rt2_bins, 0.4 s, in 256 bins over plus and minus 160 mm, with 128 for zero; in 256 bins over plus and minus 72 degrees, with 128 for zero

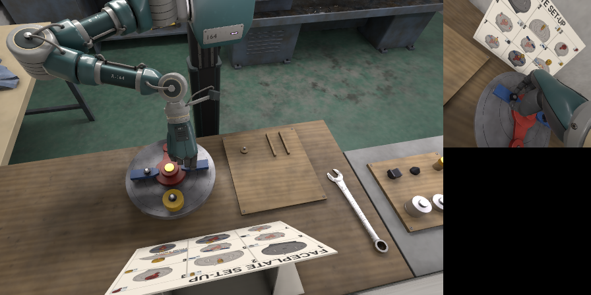R 444 -185 109, 0 0 -100, 100 -9 0, 10, tips 15 30 125, 16 64 125, 6 45 63, -10 42 56, -22 41 51. Base. Camera 840 -230 734, -55 19 -82, 30 95 2

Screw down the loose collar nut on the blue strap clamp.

0 128 128 127 128 128 191 219 128 126 128 127 129 128 128 127 133 128 127 131 128 127 131 128 128 128
